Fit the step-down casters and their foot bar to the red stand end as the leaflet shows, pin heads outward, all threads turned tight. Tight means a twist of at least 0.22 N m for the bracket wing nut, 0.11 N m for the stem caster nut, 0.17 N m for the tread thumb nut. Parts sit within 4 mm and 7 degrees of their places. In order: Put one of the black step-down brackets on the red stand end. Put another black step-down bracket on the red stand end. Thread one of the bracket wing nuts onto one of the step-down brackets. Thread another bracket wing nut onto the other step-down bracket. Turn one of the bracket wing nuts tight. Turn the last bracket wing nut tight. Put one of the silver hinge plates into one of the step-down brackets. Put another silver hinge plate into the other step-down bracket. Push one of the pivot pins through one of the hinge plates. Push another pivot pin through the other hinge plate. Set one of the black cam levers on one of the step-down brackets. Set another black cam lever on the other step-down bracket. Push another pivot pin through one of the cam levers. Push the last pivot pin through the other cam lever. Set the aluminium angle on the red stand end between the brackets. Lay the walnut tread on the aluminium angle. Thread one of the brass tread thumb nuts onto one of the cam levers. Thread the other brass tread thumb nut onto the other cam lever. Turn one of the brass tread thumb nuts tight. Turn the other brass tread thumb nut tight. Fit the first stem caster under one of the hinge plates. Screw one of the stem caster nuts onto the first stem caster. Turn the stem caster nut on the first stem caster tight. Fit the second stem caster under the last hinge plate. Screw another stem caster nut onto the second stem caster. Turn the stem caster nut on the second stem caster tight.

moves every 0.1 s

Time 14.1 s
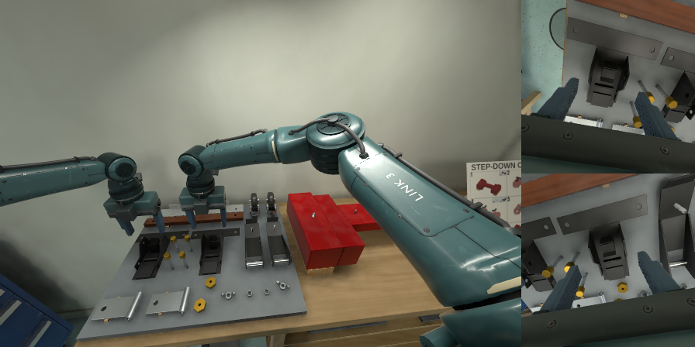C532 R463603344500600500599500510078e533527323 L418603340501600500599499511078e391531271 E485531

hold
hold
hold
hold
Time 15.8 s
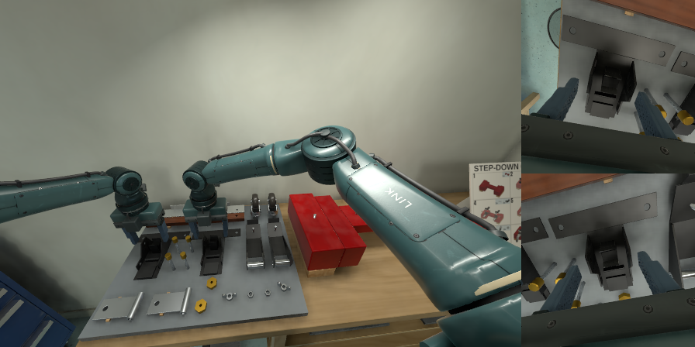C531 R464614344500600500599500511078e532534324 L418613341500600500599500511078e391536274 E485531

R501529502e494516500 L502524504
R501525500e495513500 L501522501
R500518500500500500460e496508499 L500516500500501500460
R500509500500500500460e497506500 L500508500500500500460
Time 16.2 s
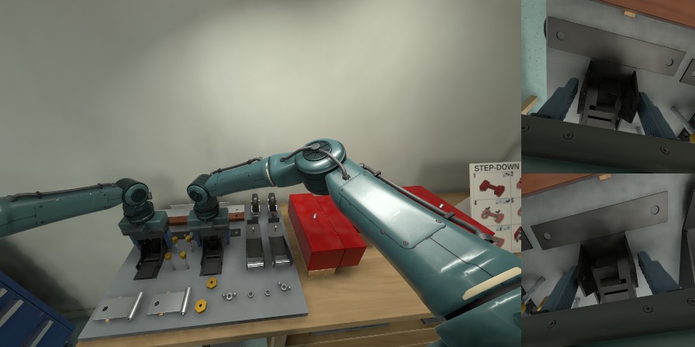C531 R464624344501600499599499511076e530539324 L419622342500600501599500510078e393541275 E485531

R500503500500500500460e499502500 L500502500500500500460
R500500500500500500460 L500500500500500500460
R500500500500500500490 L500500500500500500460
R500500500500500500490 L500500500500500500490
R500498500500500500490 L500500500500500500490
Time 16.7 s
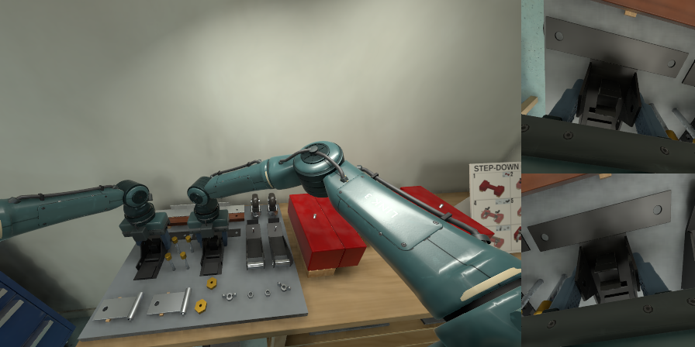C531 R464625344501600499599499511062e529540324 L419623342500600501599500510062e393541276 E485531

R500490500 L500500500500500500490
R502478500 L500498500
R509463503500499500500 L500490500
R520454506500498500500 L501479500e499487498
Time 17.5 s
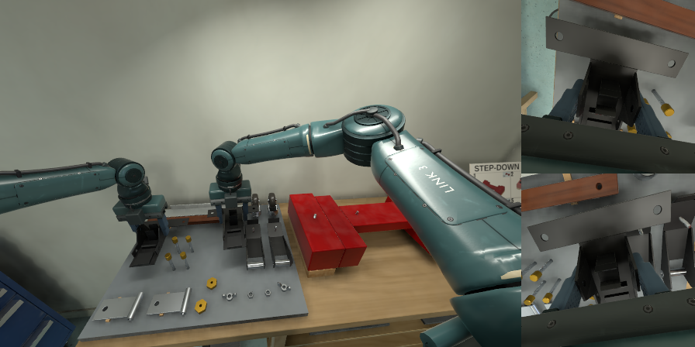C531 R484601350500600500598500519062e552524326 L423604342501600501599499514062e393531274 E485531

R564476519500492500500e556489494 L547455499500491501500e519475510
R566478520500492500500e554492491 L554461499500491501500e525478514
R565480519500492500500e551496488 L559469499500491500500e529482516
R565481520501492500500e548498486 L561473499500491500500e534484517
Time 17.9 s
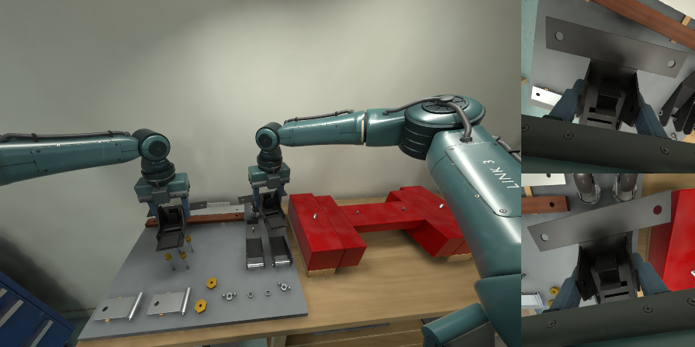C531 R510592359500600499595500530062e575521323 L445588342500600501596500527062e403522279 E485531

R566482520501492500500e544500484 L562478499500490500500e538486518
R565481520500492500500e540501483 L563480499500490500500e541488517
R563482519500493499500e534502484 L561484499500491499500e542491515
R558482517500494499500e528502485 L556486499500493499500e541493513
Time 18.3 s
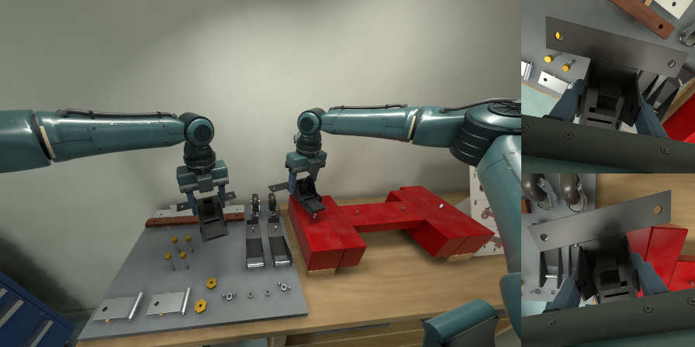C531 R537585367500600500591501541062e592521316 L471580341500600500592500540062e419517286 E485531

R550484515500495499500e521502488 L547488499500495500500e536495509
R539486512500497500500e514501491 L538490499500496500500e530497507
R527489508e509500494 L526492499e521498503
R516492505e504498496 L516494499
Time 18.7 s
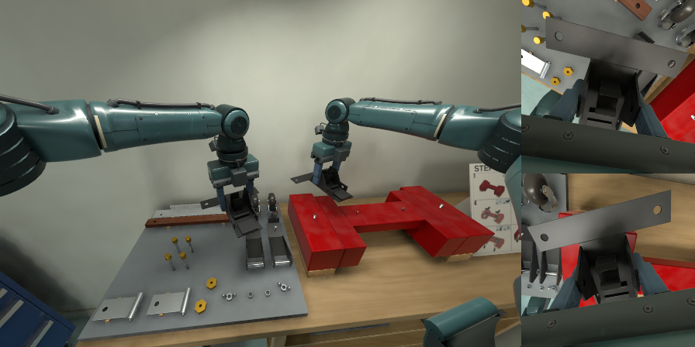C531 R554580373500600499589501545062e599522312 L487577341500600500589500546062e432516290 E485531

R508495502e502499498 L507496500
L503498500
hold
R499498500
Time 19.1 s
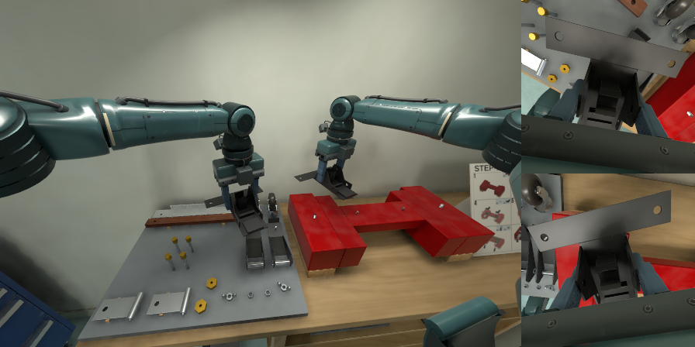C531 R557579374500600499589500545062e599522311 L489576341500600500589500545062e434515290 E485531

hold
hold
R499498499 L499498499
R499498498
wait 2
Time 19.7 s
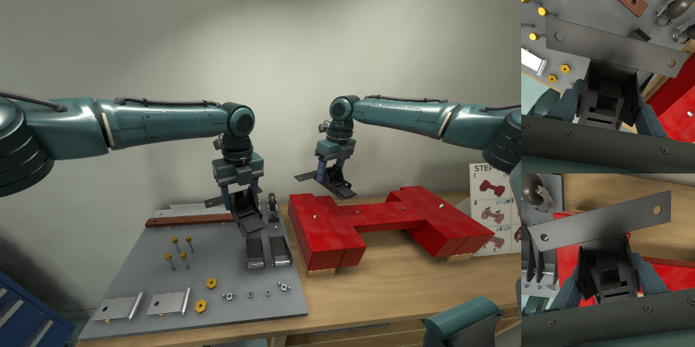C531 R556578373500600500589500545062e599522311 L489576341500600500589500545062e434515290 E485531

hold
R500498500 B500498497
B500494490
B500487480
B499479470
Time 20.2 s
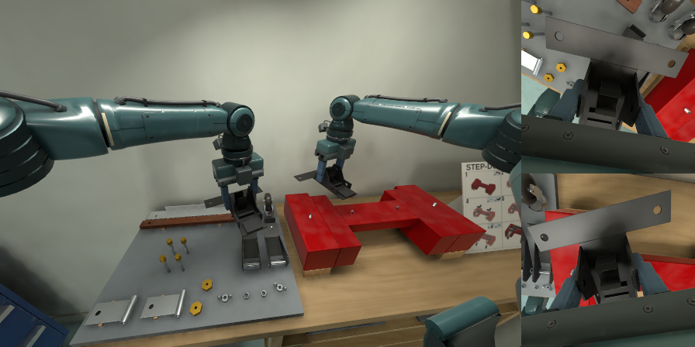C531 R556578373500600500589500545062e600522312 L489576341500600500589500545062e434515290 E485531

L502499499 B499473462
B499469455
B500466450
B499465448
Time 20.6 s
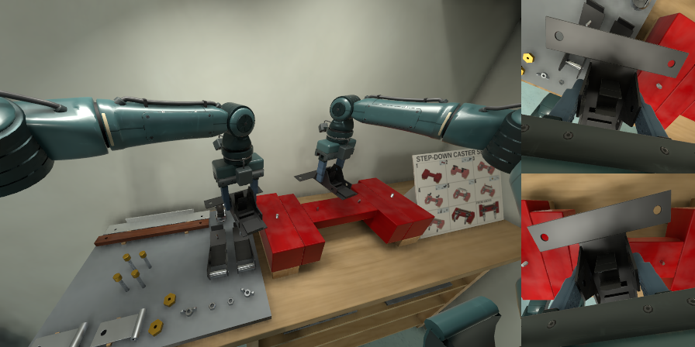C531 R556578373500600500589500545062e600522311 L489576341500600500589500545062e434515290 E485531

B499465449
B499467452
B499471457
B499476464
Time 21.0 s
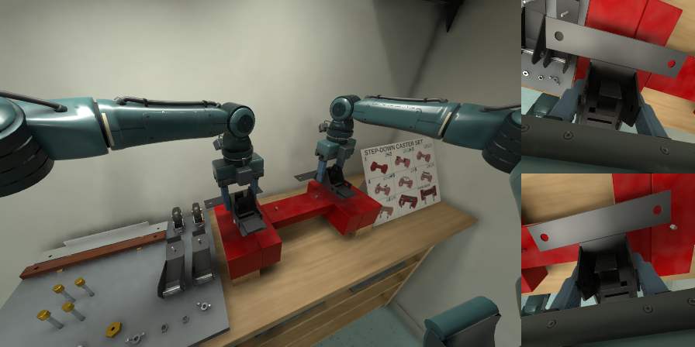C531 R556578373500600499589501545062e599522311 L489576341500600500589501545062e433515290 E485531

B500483473
B500490484
hold
hold
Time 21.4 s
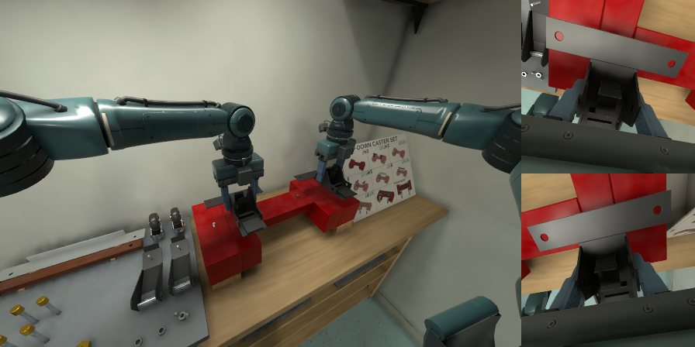C531 R556579373500600499589501545062e599522311 L489576341500600500589501545062e433515290 E485531

hold
hold
hold
hold
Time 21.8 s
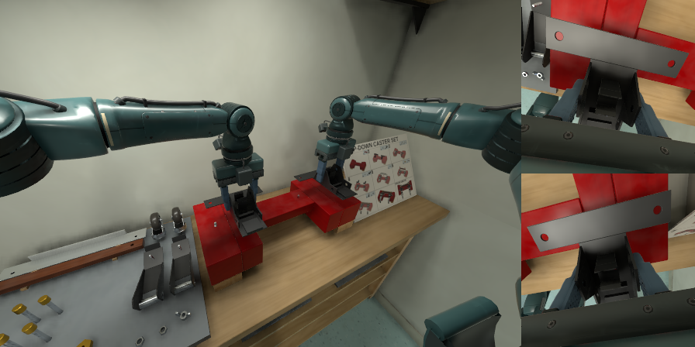C531 R556578373500600499589500545062e599522311 L489576341500600500589500545062e434515290 E485531

hold
R500506498 L501506498
R501514498499500499500 L502513496
R502520497 L503520495500501499500
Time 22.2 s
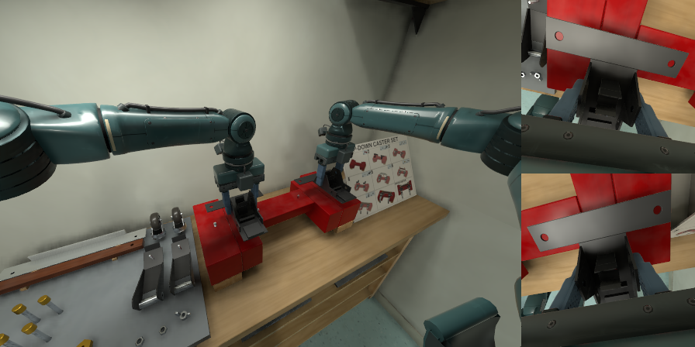C531 R557582373501600499589500545062e600523312 L490580340500600500589500545062e433517290 E485531

R501522497 L503522495
R500523497500500499500 L502523496
R500522499 L501522497
R500518500 L500518499499500499500
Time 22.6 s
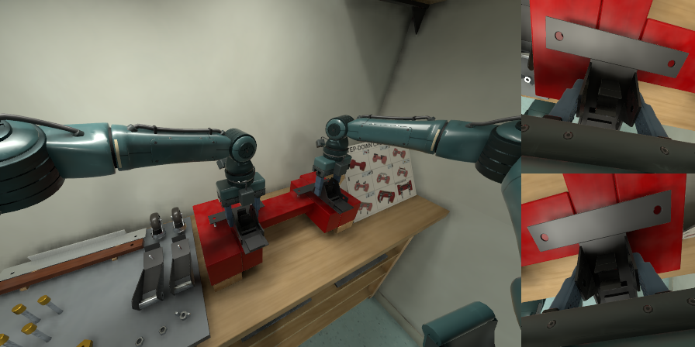C531 R557592372502600499589499545062e600527312 L491590339501600500589499545062e432521292 E485531

R500515500 L500514499e501505502
R500510499 L500510500500500500500
R501508499 L501508499
R501506499 L500507499
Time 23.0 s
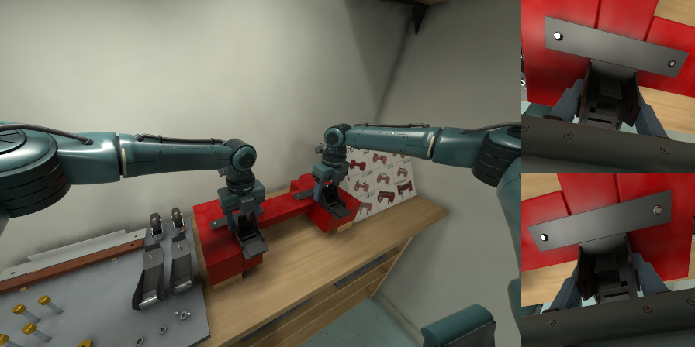C531 R557597372501600499589499545062e600529313 L491595339501600499589499545062e433523293 E485531

R500505499 L500505499
L500502500
hold
hold
R500500500500500500516 L500500499500500500516
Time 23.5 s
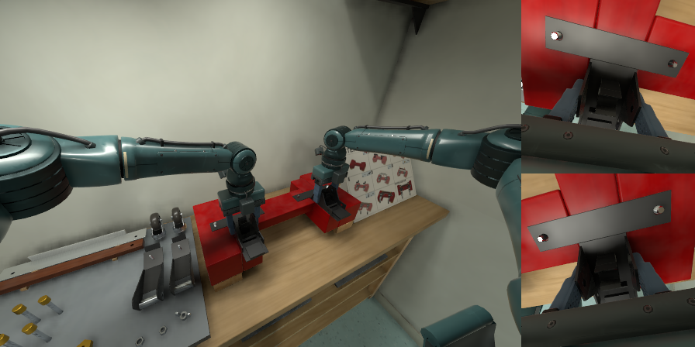C531 R557599372501600499589499545062e600529313 L491596339501600499589499545062e433524293 E485531

hold
hold
hold
hold
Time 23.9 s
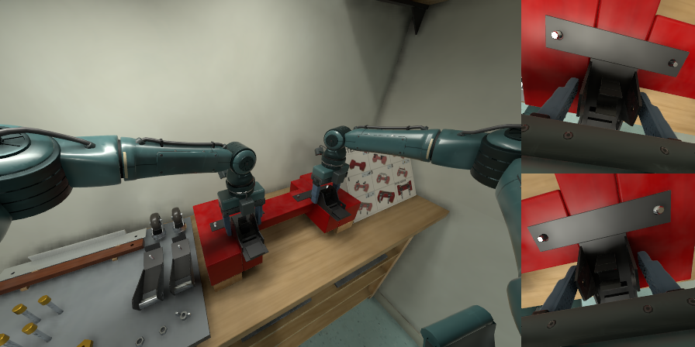C531 R557599372501600499589499545078e600529313 L491596339501600499589499545078e433524293 E485531

L500500500
R500495500 L500494500
R500485500e499491498 L500484500
R501472500500499500500 L499470501
R504461500500498500500 L498456500500498500500
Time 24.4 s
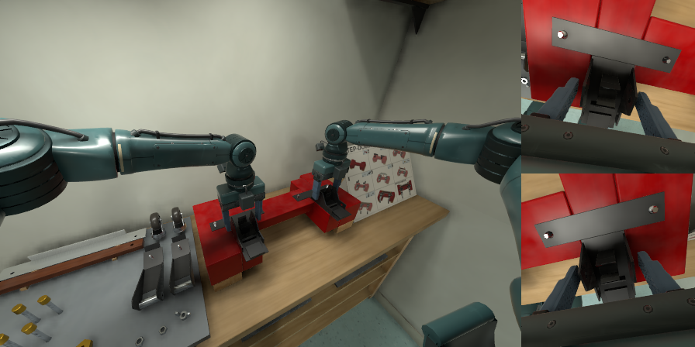C531 R557593372502600499589499545078e600526313 L490590339501600499589499545078e432522292 E485531

R503452498500491499500 L497443499500495500500e500471490
R498442494500480499500 L494435498500490500500e500466487
R486441487500468498460 L489432495500485501460e497467484
R472447479500458497460 L482432492500482500460e493469482
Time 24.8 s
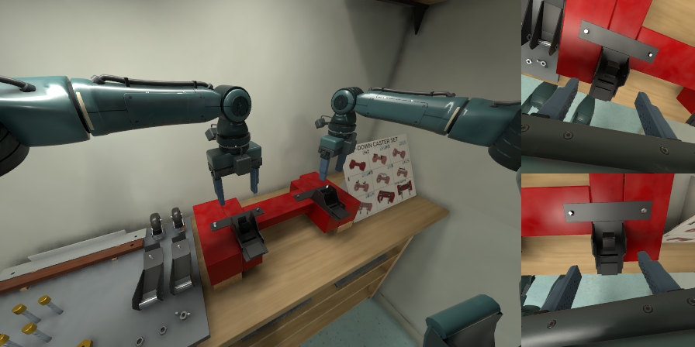C531 R556571370503600499574498567077e600519310 L488564338501600500583499556075e431509287 E485531

R458461472500450496460 L473437488500480500460e485470478
R448476468500447496464 L462445483500479500466e475472475
R442490466499447497500 L452460477500479500500e463478471
R439500464498446497500 L443477473499479500500e453486467
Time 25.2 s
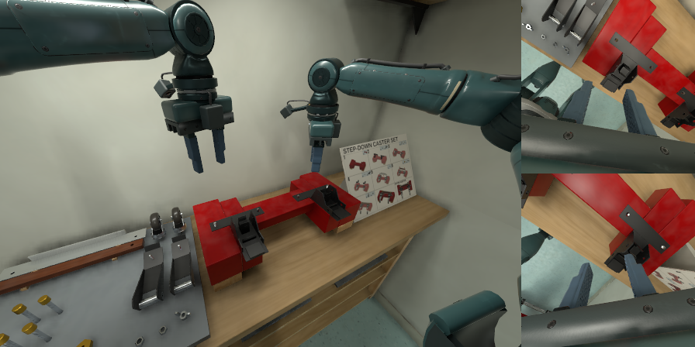C531 R536559357507600503510497599041e592513312 L473541331501600500563499578039e421498276 E485531

R439508465498446497500 L439495472499479501500e448495465
R440514466498447498500 L438510471499479501500e447502464
R441518467497447498500 L440522471500479500500e449509463
R441522468497447499500 L442530472500479500500e452514462
